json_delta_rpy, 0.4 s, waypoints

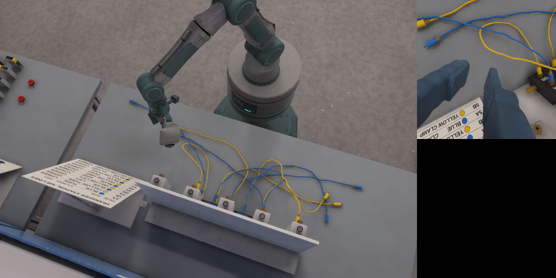R 561 -74 170, 12 26 -96, 37 88 29, 26. Base. Camera 866 412 1437, -27 -26 -93, -60 80 -5

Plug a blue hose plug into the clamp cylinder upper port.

{"arm": {"position": {"x": -30.2, "y": -126.6, "z": -40.1}, "rotation": {"roll": 1.1, "pitch": -0.1, "yaw": -25.6}}, "base": {"forward": 0.0, "left": -0.2, "turn_left": 0.0}}
